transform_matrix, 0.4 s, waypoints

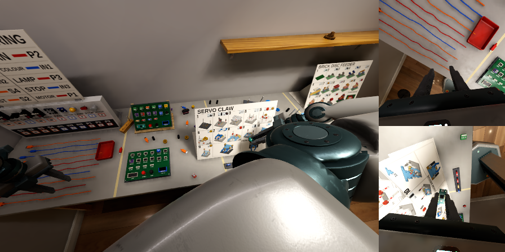R 195 -481 150, 33 35 -88, -67 74 5, 21. L 504 354 128, 0 0 -100, 27 -96 0, 50. Base. Head -33 54. Camera 112 -40 698, 49 -32 -81, -55 -84 0
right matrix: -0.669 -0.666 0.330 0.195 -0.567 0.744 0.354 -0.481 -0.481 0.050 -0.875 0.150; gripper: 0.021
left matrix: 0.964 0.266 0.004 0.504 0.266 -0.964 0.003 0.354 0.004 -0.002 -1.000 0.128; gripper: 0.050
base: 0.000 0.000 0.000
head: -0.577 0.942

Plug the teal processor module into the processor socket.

right matrix: -0.196 -0.980 0.039 0.257 -0.824 0.186 0.535 -0.358 -0.532 0.073 -0.844 0.172; gripper: 0.000
left matrix: 0.964 0.266 0.003 0.505 0.266 -0.964 0.003 0.354 0.004 -0.002 -1.000 0.127
